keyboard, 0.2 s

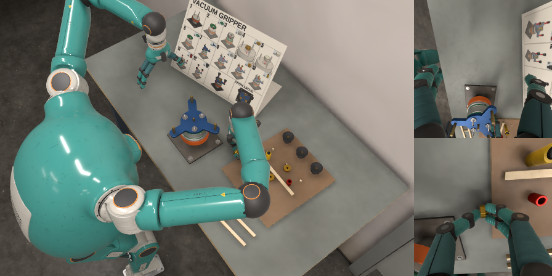R 100 1254 691, 0 100 0, 55 0 -83, 7, tips 0 -12 145, 12 12 147, -12 11 147. L -168 1120 931, -1 100 0, 82 1 57, 126, tips 0 84 140, 12 -83 141, -12 -83 141. Base. Camera 1284, 0 86 51, 100 0 0

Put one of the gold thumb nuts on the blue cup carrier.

R> x7 index 0 -1 0
